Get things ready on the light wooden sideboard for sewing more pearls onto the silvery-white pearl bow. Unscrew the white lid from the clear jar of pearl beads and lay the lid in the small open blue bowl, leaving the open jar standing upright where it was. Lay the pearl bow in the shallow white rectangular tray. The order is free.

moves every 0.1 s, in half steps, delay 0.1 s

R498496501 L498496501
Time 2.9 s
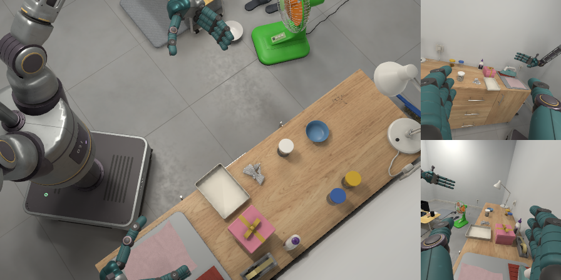C572 R450865276575507565566484426202t500381732i537616735m500616735r463616735e342758247 L483861469534507406411470465202t500620732i537383734m500383734r463383734e389767525

R507494510498500501500t500506500i500494500m500494500r500494500
R522488523495500504500t500511500i500489500m500489500r500489500
R539480539492498506500t500511500i500489500m500489500r500489500
R550476552489498510500t500509499i500489499m500489499r500489499 L498498501
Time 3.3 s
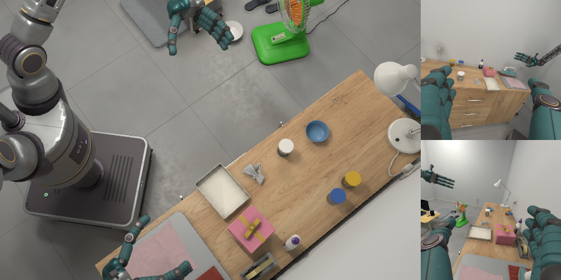C572 R453864279575510565566484427190t500389733i537608735m500608735r463608735e343757248 L483861469534507406411470465202t500620732i537383734m500383734r463383734e389767525

R561482561486498511500t500507499i500489499m500489499r500489499
R569494569482498513500t500506500i500489500m500489500r500489500
R573510571482498513500t500507500i500488500m500488500r500488500
R573522571482500513500t500508500i500487500m500487500r500487500
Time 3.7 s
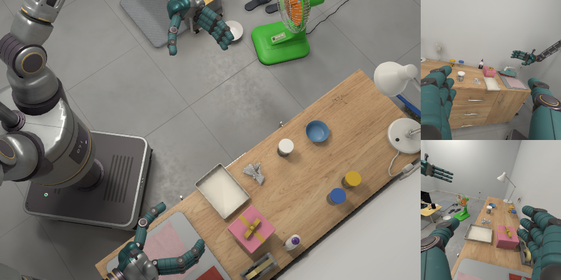C572 R467862293572522566570482430168t500398732i537594734m500594734r463594734e347749256 L483862470534507406411470465202t500620732i537383734m500383734r463383734e389767525

R572530570482500513500t500508500i500488500m500488500r500488500
R572534570482500513500t500509499i500488500m500488500r500488500
R571538568482500513500t500509499i500487500m500487500r500487500 L497496499
R569540569482502513500t500510500i500488500m500488500r500488500
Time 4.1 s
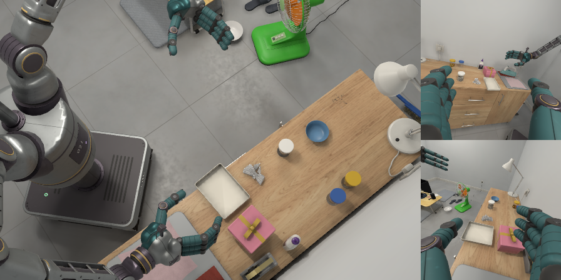C572 R483870308567536564573482434143t500408732i537579734m500579734r463579734e357748262 L483862470534507406411470465202t500620732i537383734m500383734r463383734e389767525

R568542567482502513500t500510500i500495500m500495500r500495500
R568542567481502511500t500511500i500496500m500496500r500496500
R568546567481500511500t500512500
R568546567483500511500t500506500i500499500m500499500r500499500
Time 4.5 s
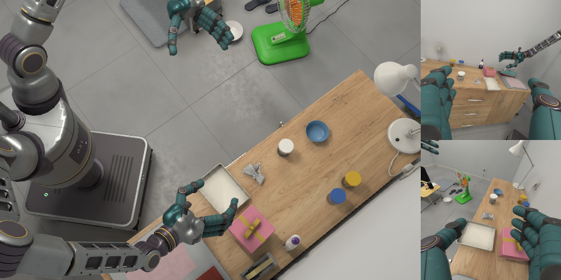C572 R498881322563549560576481437123t500419732i537570734m500570734r463570734e370750268 L483862470534507406411470465202t500620732i537383734m500383734r463383734e389767525

R567548565483502511500t500506500i500496500m500496500r500496500
R566550563483502511500t500501500i500499500m500499500r500499500
R564556562483502511500t500505500
R562560559483502511500t500507500i500498500m500498500r500498500
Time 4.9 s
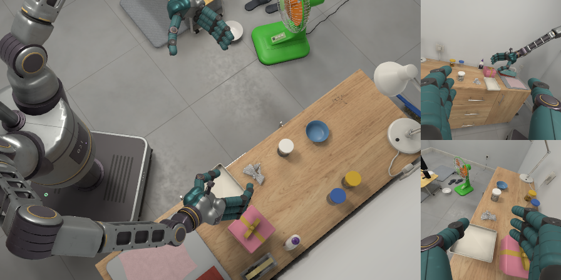C572 R514895338556562555579481441114t500425732i537568734m500568734r463568734e390757281 L483862470534507406411470465202t500620732i537383734m500383734r463383734e389767525

R558566556485502510500t500514500i500494500m500494500r500494500
R557570552486502507500t500501500i500501500m500501500r500501500
R550572547486502507500t500498500
R543566539487502506500
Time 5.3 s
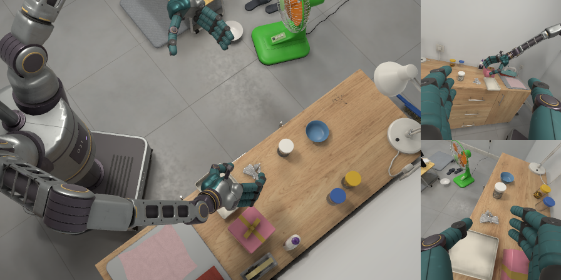C572 R526910350550571550581482444107t500431732i537567734m500567734r463567734e406766297 L483862470534507406411470465202t500620732i537383734m500383734r463383734e389766525

R533554531490502503500
R524542522492502502500e539536548
R518532514494502501500e530528543
R515522513494502501500e523524533
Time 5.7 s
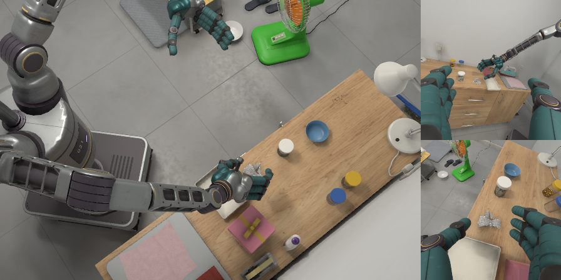C572 R531920355547575547582482445110t500429732i537568734m500568734r463568734e413771306 L483862470534507406411470465202t500620732i537383734m500383734r463383734e389766525

R506516508e517520521
Re510510511
hold
hold
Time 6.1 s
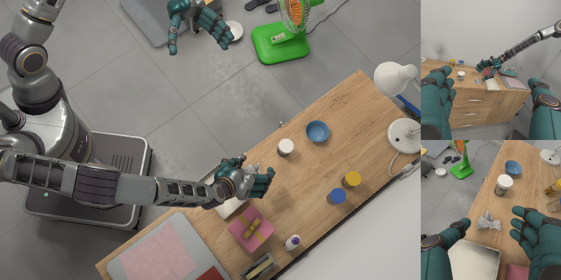C572 R533923357547576545582482445110t500429732i537568734m500568734r463568734e416774311 L483862470534507406411470465202t500620732i537383734m500383734r463383734e389766525

R499498498
hold
R500502500
R504516505
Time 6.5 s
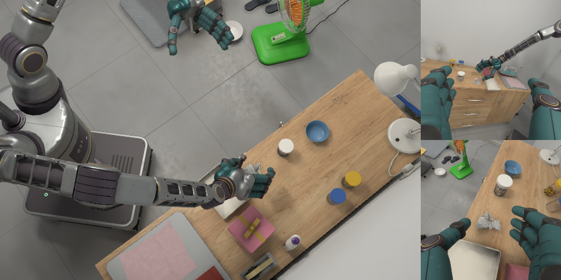C572 R533923357547576545581481445111t500429732i537568734m500568734r463568734e416774311 L483862470534507406411470465202t500620732i537383734m500383734r463383734e389766525

R512532510500502500500
R518546514502504499500
R518550514501504497500 L497496499
R512544510
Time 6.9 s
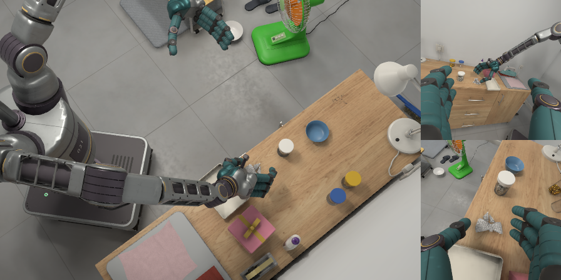C572 R536932359547576544581482444111t500429732i537568734m500568734r463568734e419780312 L483862470534507406411470465202t500620732i537383734m500383734r463383734e389766525

R506534504
R503524501499502498500
R500518500 L496496497
R498512501
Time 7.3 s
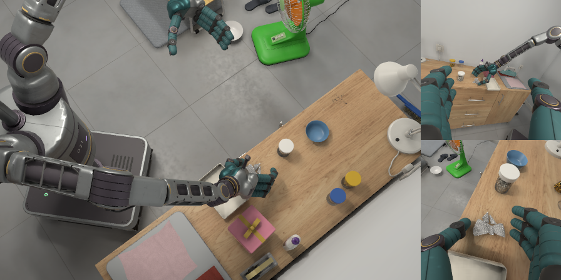C572 R538940361548576544580482443111t500429732i537568734m500568734r463568734e422789312 L483861470534507406411470465202t500620732i537383734m500383734r463383734e389766525

R499508498
hold
R499504498t500499500
hold
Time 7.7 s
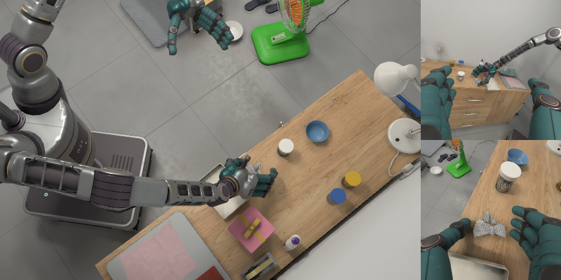C572 R538941361548576544580482443111t500429732i537568734m500568734r463568734e423790311 L483861470534507406411470465202t500620732i537383734m500383734r463383734e389766525

hold
R499500498t500503500i500496500m500496500r500496500
Rt500509500i500491500m500491500r500491500
Rt500512500i500488500m500488500r500488500
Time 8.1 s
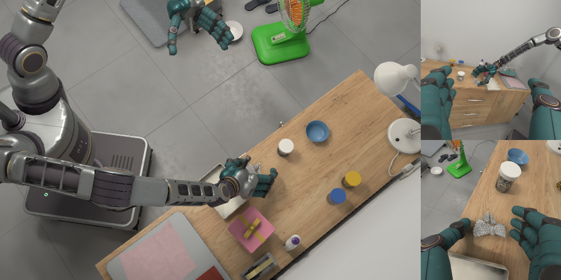C572 R538941361548576544580483443109t500429732i537567734m500567734r463567734e423790312 L483862470534507406411470465202t500620732i537383734m500383734r463383734e389766525

Rt500512500i500488500m500488500r500488500
Rt500512500i500488500m500488500r500488500
Rt500512500i500488500m500488500r500488500
Rt500506500i500489500m500489500r500488500
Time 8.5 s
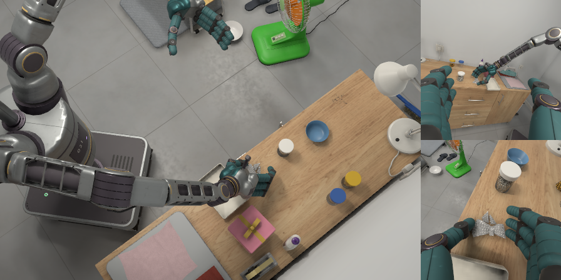C572 R539941361548576543580481443078t500443732i537550734m500550734r463554735e423790311 L483862470534507406411470465202t500620732i537383734m500383734r463383734e389766525

Rt500502500i500501500m500501500r500498500
Rt500505499i500503500m500503500r500496499
R496496500t500509498i500502499m500502499r500495498
R496486497
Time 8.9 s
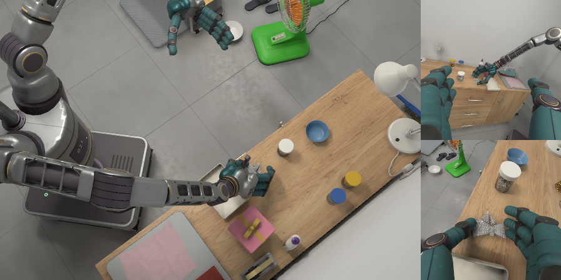C572 R539941361549576543580481443075t500445732i537549734m500549734r463555735e423790311 L483862470534507406411470465202t500620732i537383734m500383734r463383734e389766525

R496472497t500511498i500495499m500495499r500490498
R497454499t500509499r500489499
R493444499r500488499
R478440491t500508499i500497500m500497500r500487499e485452510
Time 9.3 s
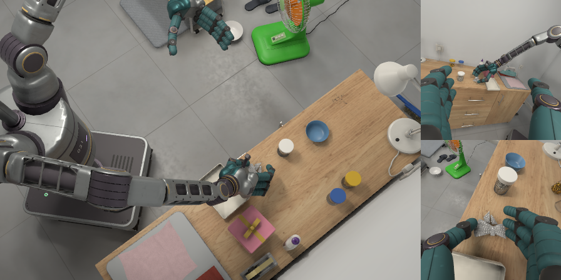C572 R538933361549576543580481443068t500448731i537545733m500545733r463555735e420784311 L483862470534507406411470466202t500620732i537383734m500383734r463383734e389766525

R460440482500502500500t500509499e474444493
R438448472i500498500m500498500
R421458465501502502500
R411474459503502501500t500509498i500498500m500498500r500487498
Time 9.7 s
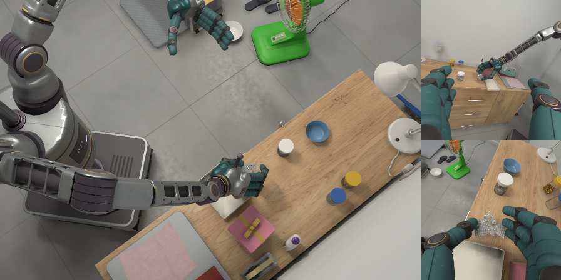C572 R529923357550576542579480442064t500450731i537543733m500543733r463553735e414774306 L483862470534507406411470466202t500620732i537383734m500383734r463383734e389767525

R409488460504502503500
R420502463
R433508472505500502500e465512433
R442518477t500509499i500499500m500499500r500487498e469532426
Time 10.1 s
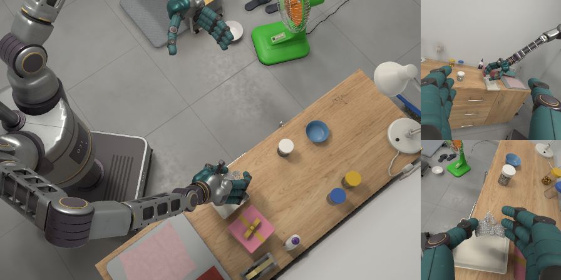C572 R512921349551576540577480440062t500451731i537541733m500541733r463552735e402769285 L483861470534507406411470466202t500620732i537383734m500383734r463383734e389767525

R449524482503500501500e471552423
R458528487e472560429
R475530494e487562451
R488530499t500508498i500498500m500498500r500487498e501548475 L497496499
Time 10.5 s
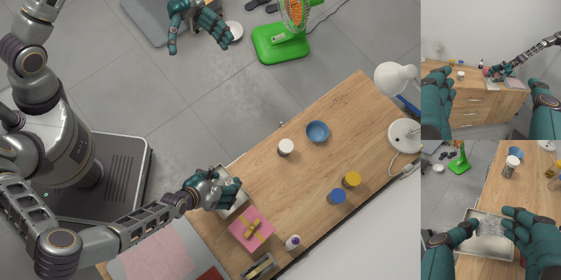C572 R503926345551576540577481439059t500452731i537540733m500540733r463551735e392783263 L483861469534507406411470466202t500620732i537383734m500383734r463383734e389767525

R496518502e509526496
Re506508504
hold
Rt500508499i500499500m500499500r500487498
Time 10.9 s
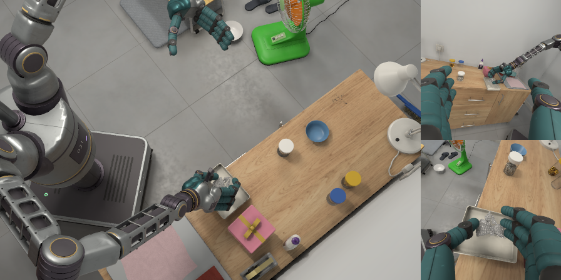C572 R503929345551576541577481439057t500453731i537538733m500538733r463549735e392787261 L483862470534507406411470466202t500620732i537383734m500383734r463383734e389767525

hold
hold
R496498500
R494496501r500490499
Rt500506499
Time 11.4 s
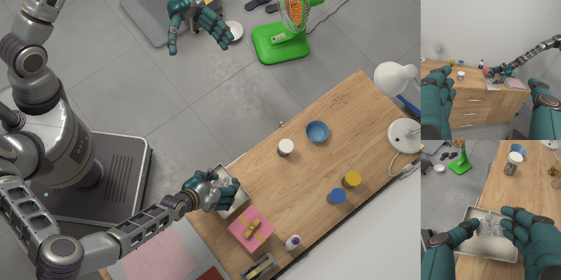C572 R503929345551576541577481439055t500454731i537538733m500538733r463548735e392787261 L483862470534507406411470465202t500620732i537383734m500383734r463383734e389767525

Rt500505500i500501501m500501501r500492499
Rt500503500
Rt500502500i500502501m500502501r500493499
R500504491t500501499m500502500
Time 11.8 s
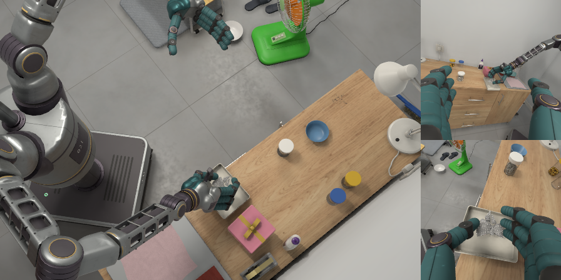C572 R503929345551576541577481439056t500454732i537539734m500539734r463547735e391787261 L483862470534507406411470465202t500620732i537383734m500383734r463383734e389767525

R507516477t500501500i500502500r500495499
R510528471t500501500m500502500
R509532478500502500500r500495499
R503530488t500504499m500500501r500494499
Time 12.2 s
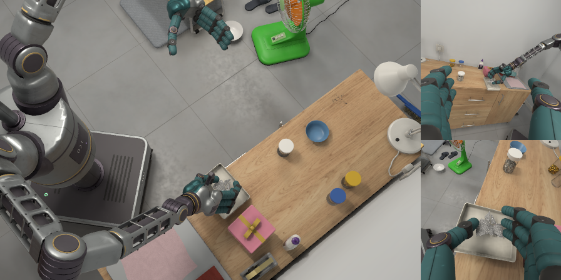C572 R505934341551576541577482439060t500452732i537541734m500541734r463546735e395787265 L483862470534507406411470465202t500620732i537383734m500383734r463383734e389767525

R500524491t500505499i500499500m500499500
R497520495t500506499
R497516499
R498510501t500505499
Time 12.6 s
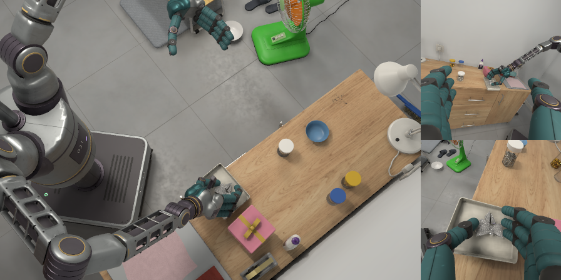C572 R505939340551576541577482439060t500452732i537540734m500540734r463546735e395792262 L483862470534507406411470465202t500620732i537383734m500383734r463383734e389767525

hold
Rt500504499
hold
R495506498r500496500
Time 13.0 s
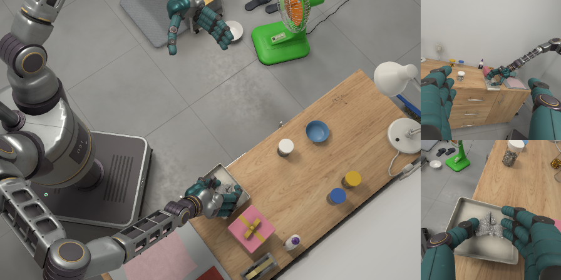C572 R505939340551576540577480439059t500452732i537540734m500540734r463546734e394796260 L483862470534507406411470465202t500620732i537383734m500383734r463383734e389767525

R495502498t500502500r500498500 L498496496505502487500
R495498498t500501500r500501500 L498496496513502467500
R496496500t500499500i500501500m500501500r500501500 L497496499521504443500
Rt500498500i500502500m500502500r500502500 L496494500528506424500
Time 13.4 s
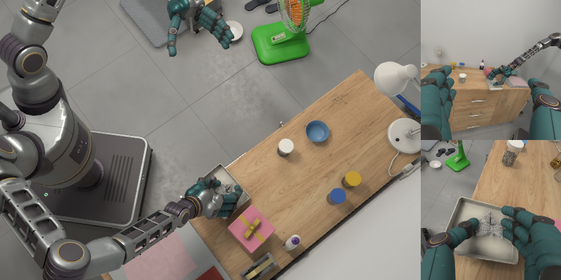C572 R506939340551576540577481439060t500452732i537540734m500540734r463547735e394795260 L483862470534507406407488465202t500620732i537383734m500383734r463383734e388767526

R494486501t500497500i500503500m500503500r500502500 L497496499531506414500
R496470500t500496500i500504500m500504500r500503500 L496496497532506411500
R496452502t500491500i500512500m500512500r500509500 L496496497533506413500
R498440505502500499500t500487500i500517500m500517500r500513500 L497496499533506413500
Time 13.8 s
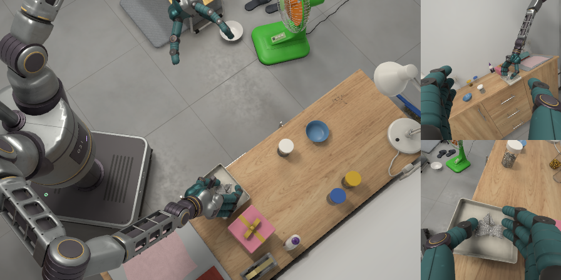C572 R505935340551576541577481438067t500449732i537544734m500544734r463550735e394788263 L483862469534506406420555475202t500620732i537383734m500383734r463383734e384769529

R503430512504500498500t500487500i500517500m500517500r500514500 L497496499533506413500
R511424522505500497500r500508500 L496496497534506414500
R518420531508500494500r500503500 L497496499534506415500
R520426532508502494500 L497496499531506414500
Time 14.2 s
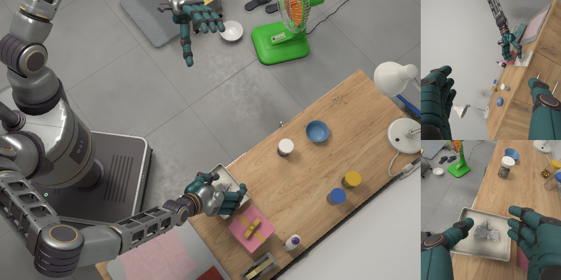C572 R507922342553574542576482438096t500437732i537561734m500561734r463563735e394776269 L483862470534507406465594494202t500620732i537383734m500383734r463383734e382771532

R518436527508502494500 L496496497529504422500
R517444525508500494500 L497496499524504435500
R511462517506500495500e505486515 L496494497516502459500
Re507496510 L497496499507500483500
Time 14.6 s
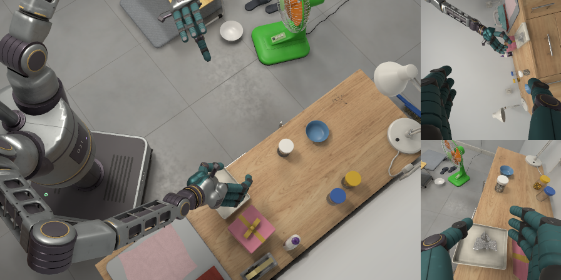C572 R512909349556569546574482436099t500435732i537562734m500562734r463563735e391771271 L483862470533507406525596516202t500620732i537383734m500383734r463383734e378773536

R500494500e505506502
R497498495502500499500e504508498
R496496497e505506502
Re506504504
